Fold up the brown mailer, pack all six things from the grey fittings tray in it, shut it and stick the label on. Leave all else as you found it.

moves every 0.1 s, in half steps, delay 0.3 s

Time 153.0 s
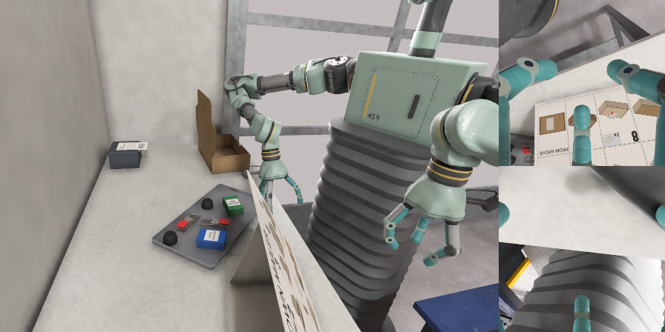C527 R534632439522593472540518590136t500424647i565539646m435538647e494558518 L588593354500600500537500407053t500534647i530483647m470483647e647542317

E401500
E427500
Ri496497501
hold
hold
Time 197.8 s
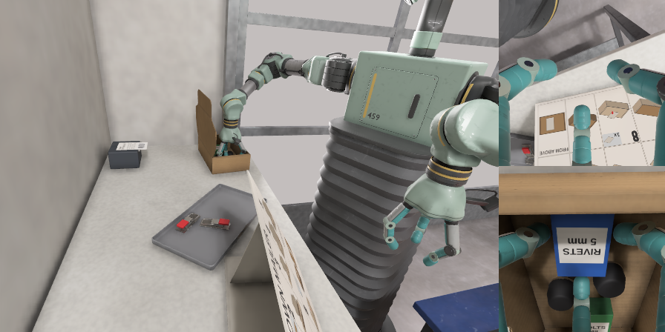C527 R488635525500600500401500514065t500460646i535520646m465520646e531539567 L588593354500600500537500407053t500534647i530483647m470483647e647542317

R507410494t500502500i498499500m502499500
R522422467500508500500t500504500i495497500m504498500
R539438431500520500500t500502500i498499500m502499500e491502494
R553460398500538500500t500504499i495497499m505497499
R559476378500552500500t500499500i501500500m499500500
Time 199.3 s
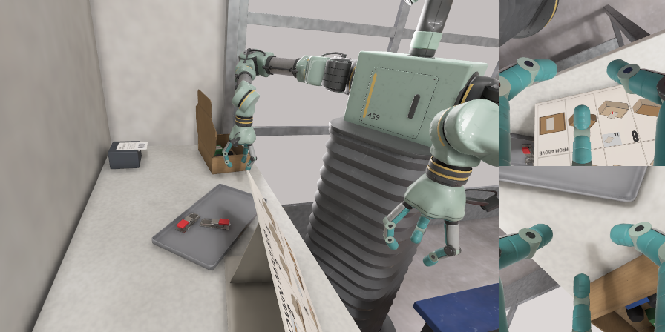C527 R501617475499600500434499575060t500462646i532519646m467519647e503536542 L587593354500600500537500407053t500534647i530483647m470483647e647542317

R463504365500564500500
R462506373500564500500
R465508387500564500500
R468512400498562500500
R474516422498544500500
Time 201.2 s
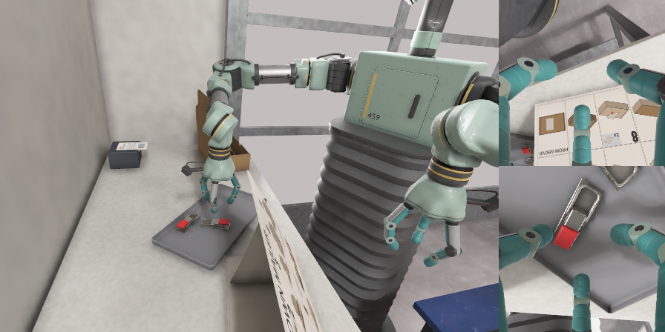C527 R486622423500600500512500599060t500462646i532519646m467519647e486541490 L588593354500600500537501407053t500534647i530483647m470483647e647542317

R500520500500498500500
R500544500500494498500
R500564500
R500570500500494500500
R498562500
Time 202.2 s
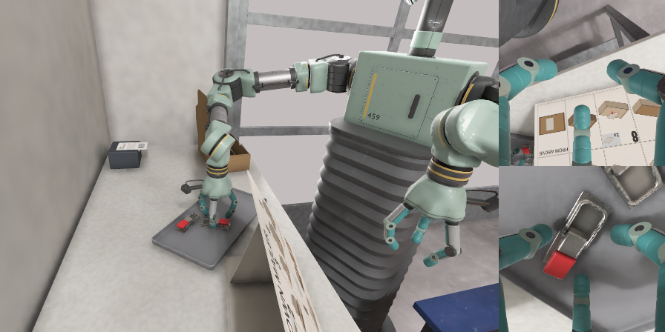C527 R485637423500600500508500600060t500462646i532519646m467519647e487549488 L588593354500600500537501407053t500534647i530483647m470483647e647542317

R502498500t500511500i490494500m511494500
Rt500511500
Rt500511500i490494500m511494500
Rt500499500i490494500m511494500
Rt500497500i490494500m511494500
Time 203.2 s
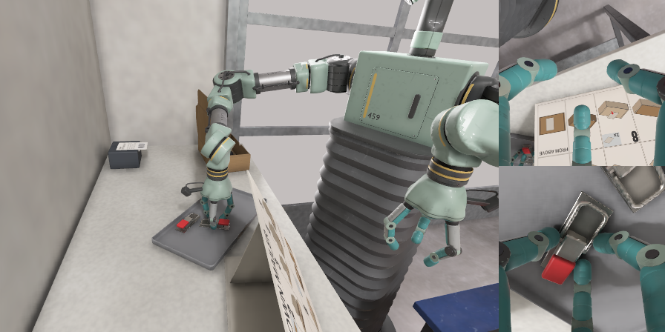C527 R485638423500600500508500600031t500470647i518511647m484510647e487550487 L588593354500600500537501407053t500534647i530483647m470483647e647542317

R502486502i495493497m504494497
R502474502t500510497i500495500m501496500
R500452502
R502436502m500496500
R500424502t500510496i499494498m501495498
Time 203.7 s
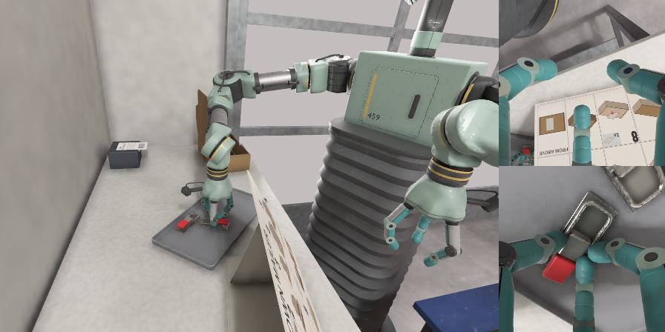C527 R485637423500600500508500600017t500475646i509510642m493508641e487550487 L588593354500600500537501407053t500534647i530483647m470483647e647542317

R502424502t500512495i497493497m502494497
R502442502t500513494i496492496m504493496
Rt500514494i495491496
hold
hold
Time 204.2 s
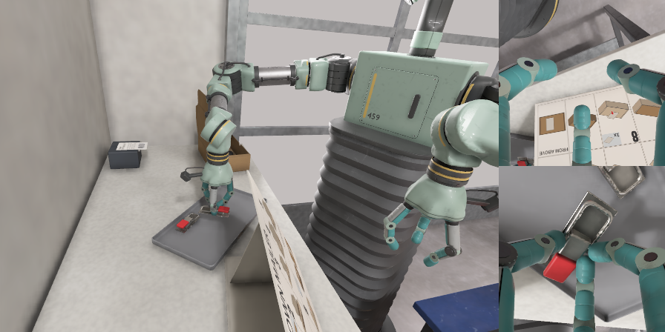C527 R485625423500600500508500600017t500475647i509511642m493508642e486544490 L588593354500600500537501407053t500534647i530483647m470483647e647542317

hold
R516476538500504500500e499480535
R532458577500510500500
R546454617500522500500
R552462636500530500500
R552474647500536498500
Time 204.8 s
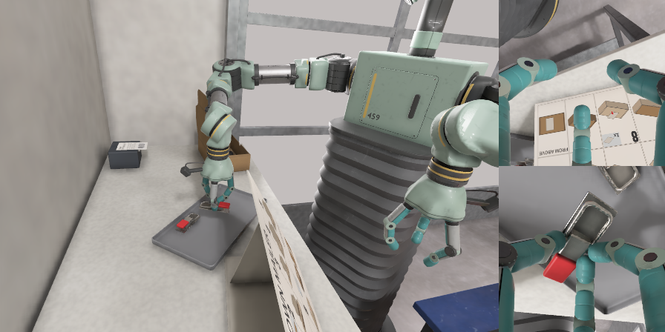C527 R486622424500600500508500600017t500475646i509511642m494508642e486541491 L588593354500600500537501407053t500534647i530483647m470483647e647542317

R550480649500538498500
R549486651500538498500
R545488654500538500500
R542490657500538500500
R534490660502538500500
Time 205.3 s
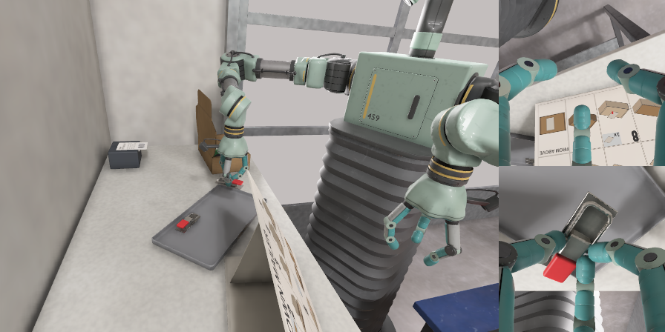C527 R495615450500600500528500596017t500475646i509511642m494508642e490537518 L588593354500600500537501407053t500534647i530483647m470483647e647542317

R525492662502538500500i496490496
R515492664502538500500
R500494663500538500500
R488494662500538500500e641486604
R472494657500538500500e627490583
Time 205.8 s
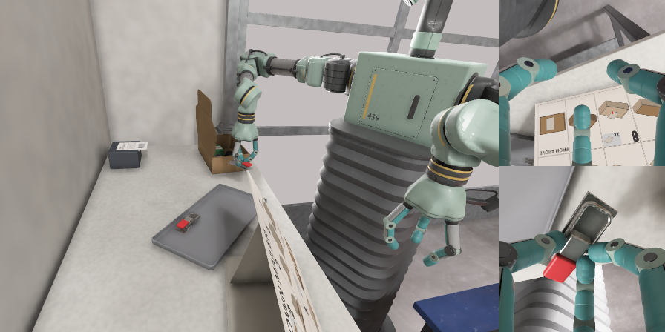C527 R503614482500600499552501585017t500475646i509511642m494508642e509536550 L588593354500600500537501407053t500534647i530483647m470483647e647542317

R457494651502538500500e606492560
R445494644500538500500e579496539
R435496635500538500500e554498524
R430498626500538500500t500513495i496489496m502494498e531500512
R426500617502536502500e509504502
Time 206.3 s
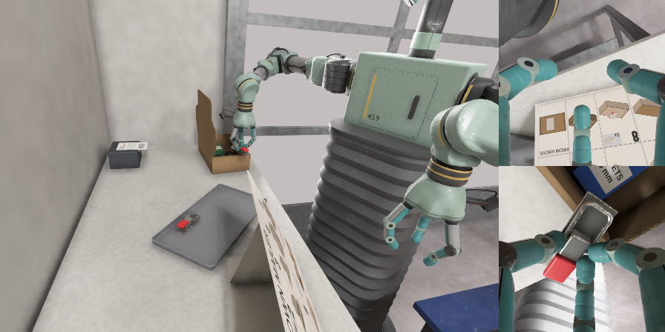C527 R500613514500600499573500568017t500475646i509511642m494508642e537534571 L588593354500600500537500407053t500534647i530483647m470483647e647542317

R424500607502534502500e489502496
R426504599502532502500e482508491
R431510585500522502500
R443520571
R463534548
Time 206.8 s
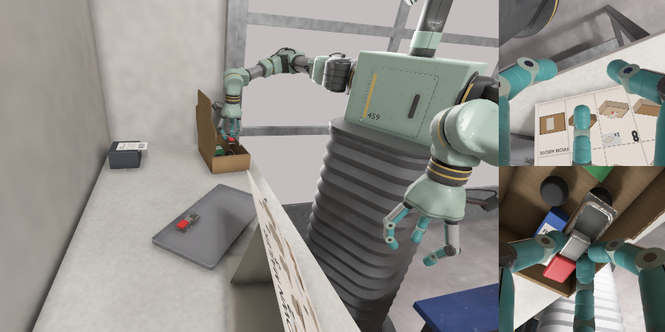C527 R486613540500600499588500547017t500475647i509510643m494508642e544534574 L587593354500600500537500407053t500534647i530483647m470483647e647542317

R482548524
R496560509
R500564502i496488495
R502556502
R502544500t500510496i497491496m502495498e484518491
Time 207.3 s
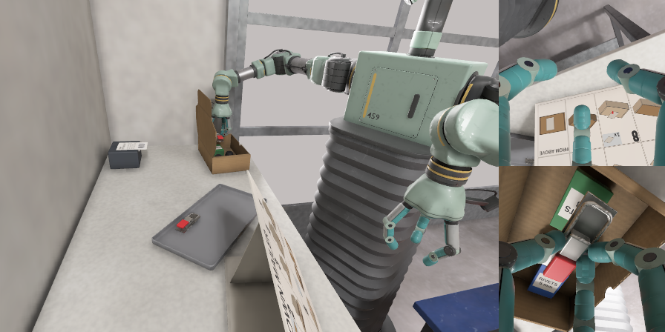C527 R475619554500600499592500538017t500475647i509510643m494508642e539536572 L587593354500600500537500407053t500534647i530483647m470483647e647542317

Rt500504499i499497499m500499500
R504510499t500499500i501501500m499501500
Rt500498500i502501500m498501500
Rt500497499i503502500m496502500
Rt500496500i504502501m495502501
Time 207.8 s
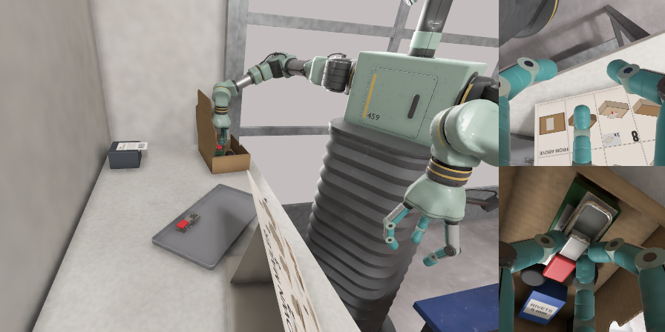C527 R474631554500600500592500538017t500474647i509510643m494508642e535539570 L588593354500600500537500407053t500534647i530483647m470483647e647542317

Rt500491500i514506503m484507503
Rt500494500i515505503m483507504
Rt500498500i514504503m485506503
Rm491503502
Ri505501501m495501501
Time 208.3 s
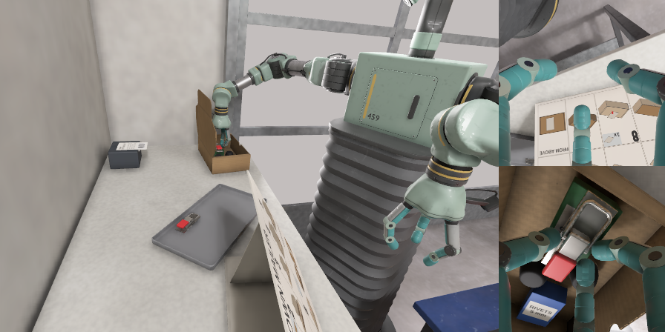C527 R474631554500600499592501538029t500468647i514513643m488511643e535539570 L588593354500600500537500407053t500534647i530483647m470483647e647542317

hold
hold
Ri501500500
hold
R504496499
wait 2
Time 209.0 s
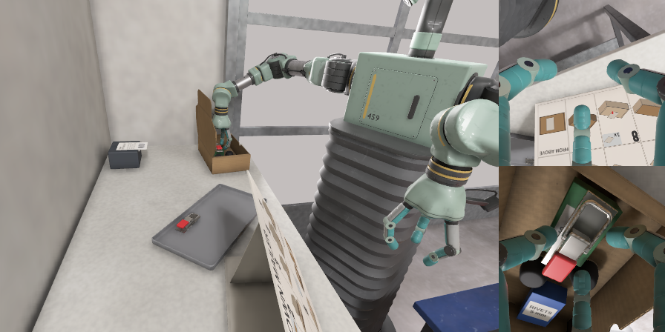C527 R475631554500600499592501538051t500466647i529517646m472516646e535539570 L588593354500600500537500407053t500534647i530483647m470483647e647542317

hold
R502476500
R502456500
R502438500
R509434494
R533440471500502500500
R562450445500506500500e538490517
R584464420500512500500e545494520
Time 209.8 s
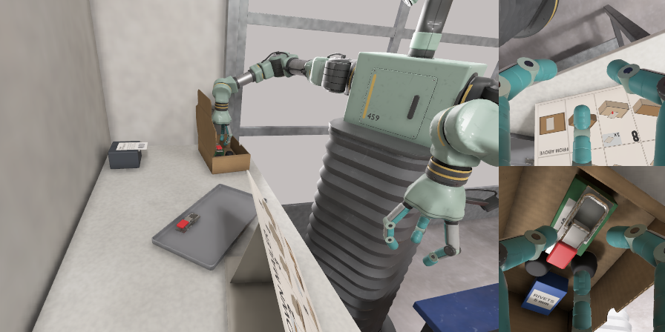C527 R474625554499600499592501538051t500466647i529517646m472516646e537537571 L588593354500600500537500407053t500534647i530483647m470483647e647542317

R595476405500516500500e538502515
R597486395500520498500e524508509
R595492385500522498500
R587496376500524498500
R578498368500524500500
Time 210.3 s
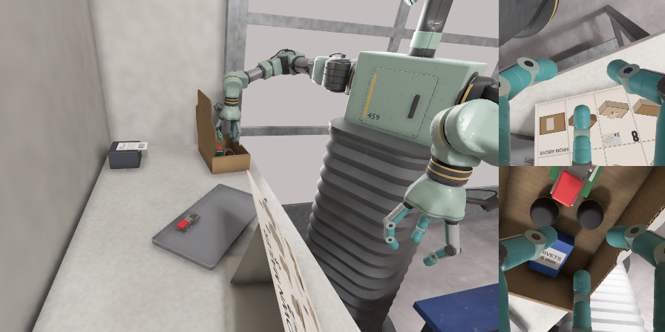C527 R487617541499600500595501532051t500466647i529517646m472516646e545535574 L588593354500600500537500407053t500534647i530483647m470483647e647542317

R563498359500524500500e424516466
R548498352498522500500e392516442
R526498346498522498500e365510419
R509498343498522498500
R488498341500524500500
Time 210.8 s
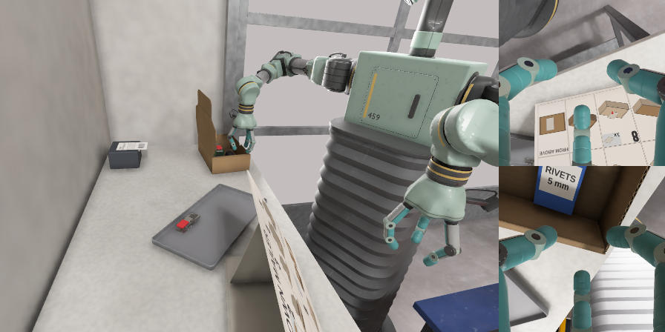C527 R503616514499600500599501516051t500466647i529517646m472516646e541537572 L588593354500600500537500407053t500534647i530483647m470483647e647542317

R472498342500524500500
R461498345500524500500
R451500349498524500500
R446500354498524500500
R439500359498524500500e425490352
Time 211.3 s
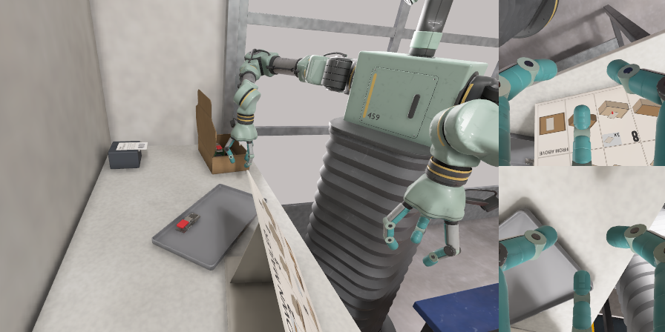C527 R501617482500600501600500501051t500466647i529517646m472516646e511536552 L587593354500600500537500407053t500534647i530483647m470483647e647542317

R436500364498522500500e441492359
R433498371498522500500e454494362
R434500377498522500500
R436502384500522500500
R440504394500522500500
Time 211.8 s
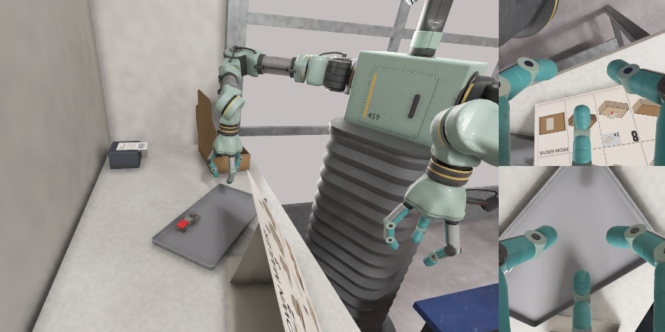C527 R488617453500600500599500484051t500466647i529517646m472516646e492533522 L588593354500600500537500407053t500534647i530483647m470483647e647542317

R444506403500522500500
R450506412498520500500
R454508424498516502500
R463512438498510502500
R472516455
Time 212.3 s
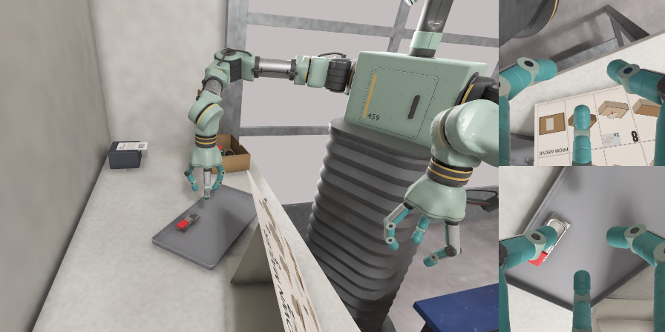C527 R475619431501600501595499469051t500466647i529517646m472516646e486534498 L588593354500600500537500407053t500534647i530483647m470483647e647542317

R484512473
hold
hold
hold
R502498502
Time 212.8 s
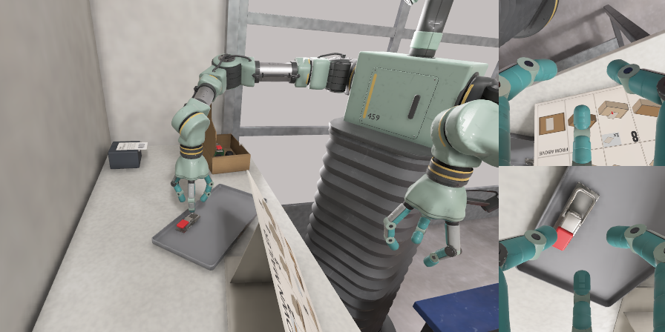C527 R468622420500600500593500463051t500466647i529517646m472516646e486537484 L588593354500600500537501407053t500534647i530483647m470483647e647542317

hold
hold
hold
R500498502
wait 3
R503520504500504500500
R503544504500508500500
R503564504500508500500
R502568502
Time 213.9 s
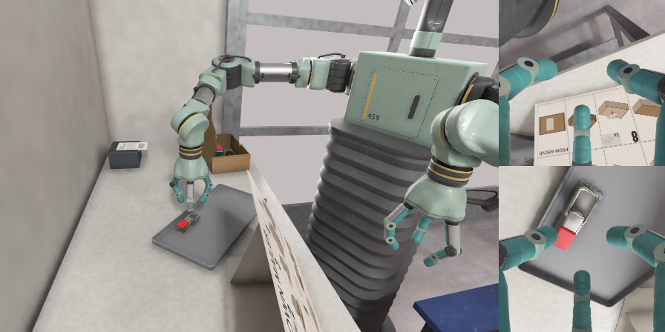C527 R468622419500600500593500464051t500466647i529517646m472516646e486538483 L588593354500600500537501407053t500534647i530483647m470483647e647542317

R502562502
R502548502
R502530502
hold
hold
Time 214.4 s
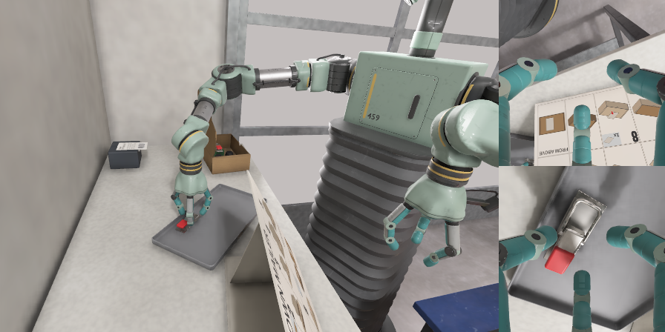C527 R468634420500600500592500460051t500466647i529517646m472516646e486545482 L588593354500600500537501407053t500534647i530483647m470483647e647542317

Rt500505500i497498500m503498500
Rt500513500i490494500m510494500
Rt500510500
Rt500497499i490494500m510494500
Ri489493500m499500500
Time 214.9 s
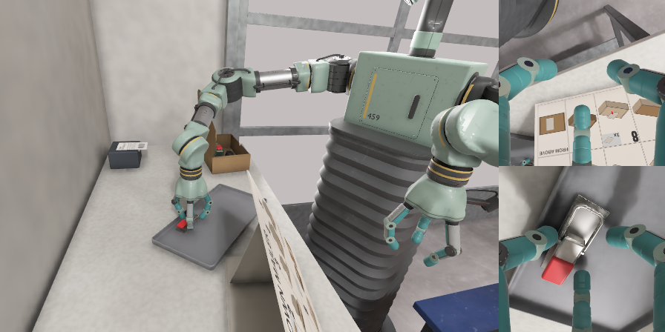C527 R468637420500600500592500460047t500468647i528516646m473516646e487548481 L588593354500600500537501407053t500534647i530483647m470483647e647542317

Rt500508497i497497498m503498498
Rt500516497i493495495m508495495
Rt500520495i489493492m515491492
R502496502t500512497i495495496m508494496
R502486502t500507498i500496499m500497500
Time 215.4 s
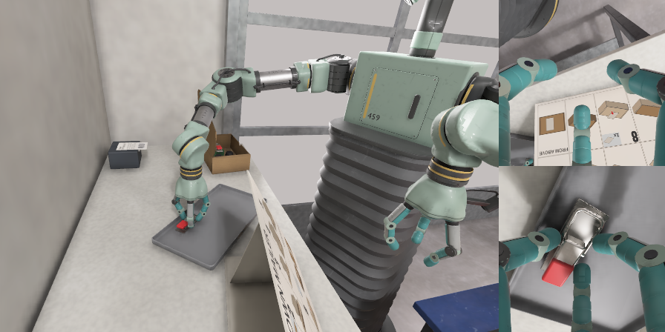C527 R468637420500600500592500460031t500472646i517511647m481511646e487548481 L588593354500600500537501407053t500534647i530483647m470483647e647542317

R504476501
R504456501
R502438502
R502424502t500507498i499496499m500497500
R503424504i498497499m502498499
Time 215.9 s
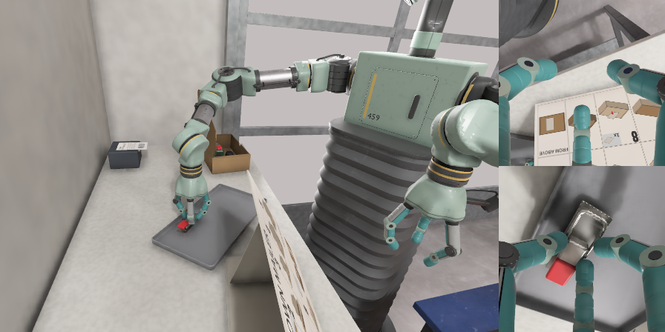C527 R468635420500600500592500460023t500477646i515513645m487511644e487547481 L588593354500600500537501407053t500534647i530483647m470483647e647542317

R502444502t500504499i497497499m503498499
R502468502t500499502i502501503m498501503
Rt500500502i501500503m499500503
Rt500501502i500500502
Rt500503501i497498501m502499501
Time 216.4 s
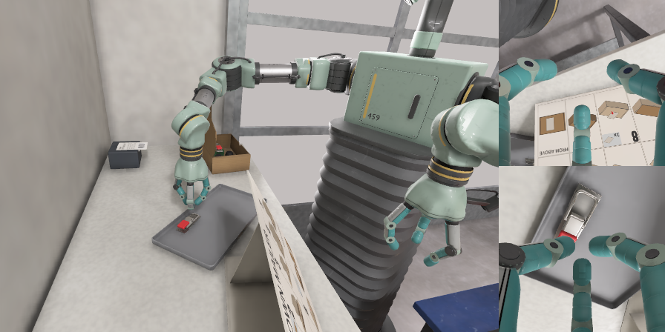C527 R468623420500600500592500460014t500485644i513508644m488507644e486539484 L588593354500600500537501407053t500534647i530483647m470483647e647542317

Rt500504498i494496497m506496497
R502498502t500505497i492496496m508495496
R502504500t500498499i499500498m501500498
R502512498t500486502i512507502m488507502
R501516496500498500500t500480502i519511503m480512503
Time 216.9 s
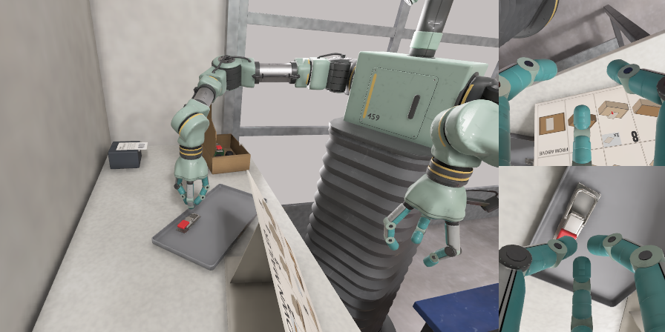C527 R468622420500600500592500460010t500487646i511506646m489506646e486538484 L588593354500600500537501407053t500534647i530483647m470483647e647542317

R501518494t500484501
R501518494
R501518496i504502500
R501518496500498500500i502501500m498501500
R499518496
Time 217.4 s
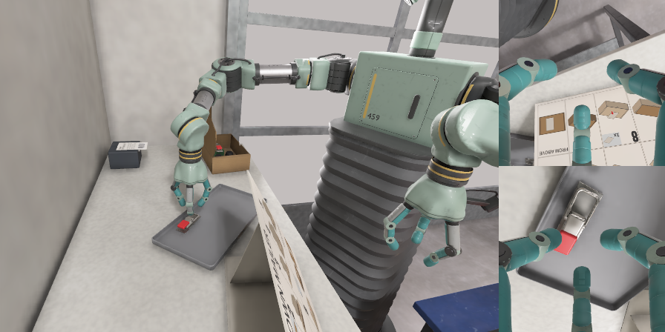C527 R468625419500600500592500461043t500469646i525515647m475515647e486540483 L588593354500600500537501407053t500534647i530483647m470483647e647542317

R501518496
R501520496498498502500
R501522496
R502526498
R502530502500500500500
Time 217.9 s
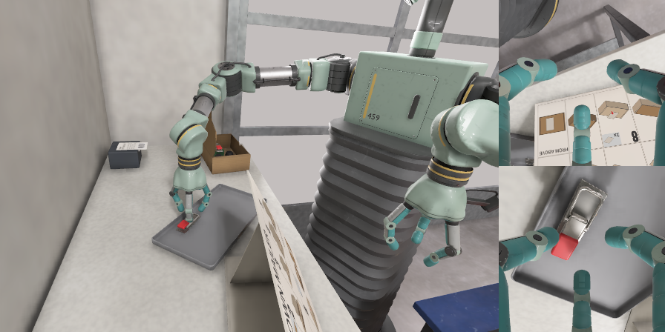C527 R468629418501600500592500461049t500468646i528516647m472516647e486543481 L588593354500600500537501407053t500534647i530483647m470483647e647542317

R503532504
R502528502
R502522502
R502512502
hold
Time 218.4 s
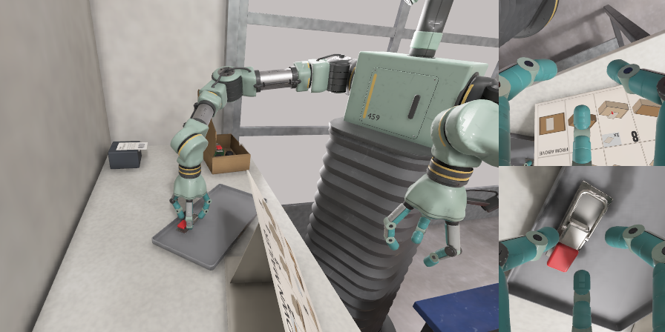C527 R467635417500600500593500462049t500468646i528516647m472516647e487547479 L588593354500600500537501407053t500534647i530483647m470483647e647542317

hold
Rt500505500i496497500m505497500
Rt500511500i490494500m511494500
Rt500511500i489494500m511494500
Rt500498500i489494500m511494500
Rt500503498i497497498m503497498
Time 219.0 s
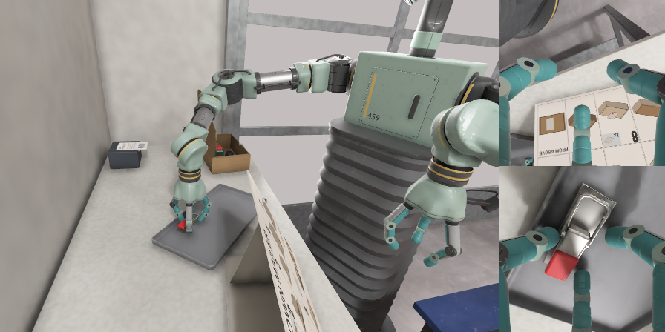C527 R467638417500600500593500462047t500469646i528516647m473516647e487548478 L588593354500600500537501407053t500534647i530483647m470483647e647542317

Rt500509496i494494495m506493495
Rt500517494i491492493m508492493
Ri491491494m511492493
Rt500516494
R502488502i495490497m507492496
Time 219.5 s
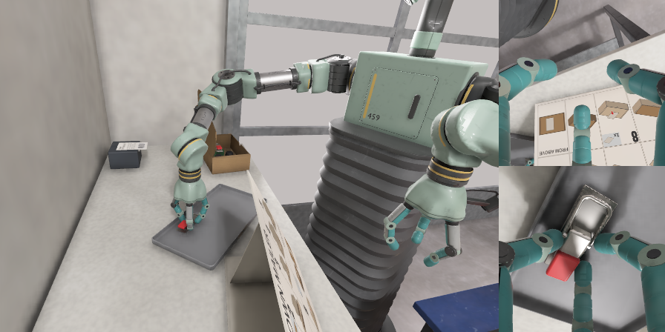C527 R467638417500600500593500462028t500474646i517511646m484510646e487549478 L588593354500600500537501407053t500534647i530483647m470483647e647542317

R502480502t500514495i491492495m507492496
R502468502
R502460502
R502450502
R502442502
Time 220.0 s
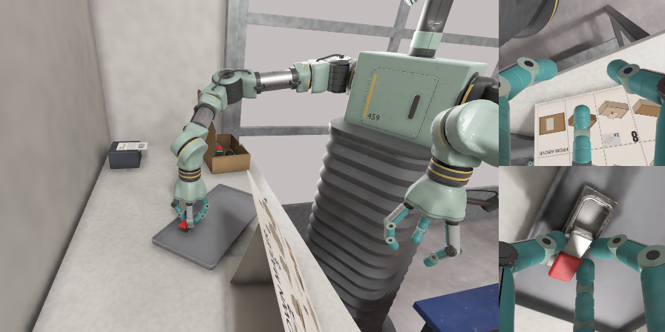C527 R467637417500600500593500462020t500476646i512510643m490510643e487548479 L588593354500600500537501407053t500534647i530483647m470483647e647542317

R502436502i499495498
R502438502
R502456502
hold
R502490502
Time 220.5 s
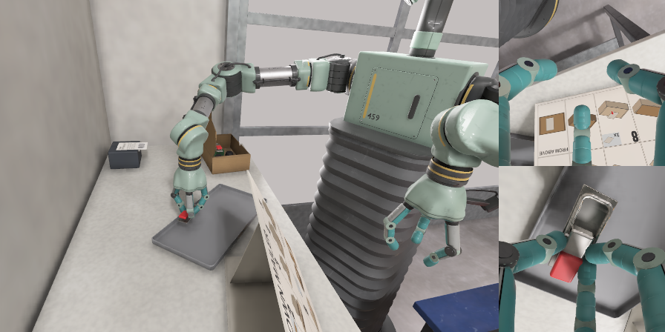C527 R467628417500600500593500462016t500476647i507508641m492511643e486542481 L588593354500600500537501407053t500534647i530483647m470483647e647542317

hold
hold
R505492507
R523476534500494500500
R542458569500488500500
R563454602500480500500
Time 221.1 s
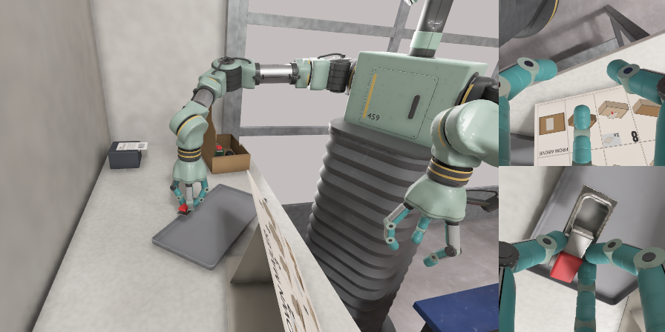C527 R467623417500600500593500462016t500476647i507508641m492511643e486539481 L588593354500600500537501407053t500534647i530483647m470483647e647542317

R574460622500474500500
R580472633500470500500
R579480637500468500500e522482630 Le496500501
R579486639500468500500e533488634
R575486642500468498500e545492634
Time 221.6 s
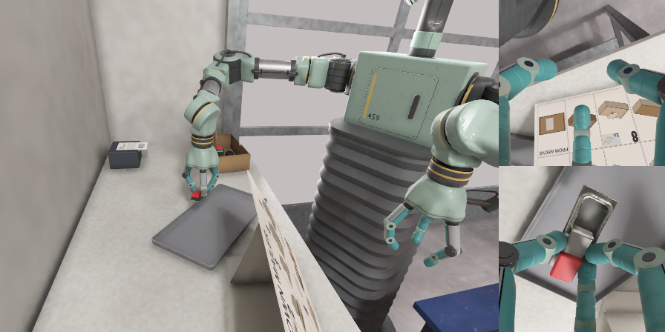C527 R476617430500600500596500471016t500476647i507508641m492511643e486535497 L588593354500600500537501407053t500534647i530483647m470483647e647542317

R572490647502468498500
R565490650502468498500
R555492654502468500500
R543492654500468500500
R527494656500468500500t500514494i500495499
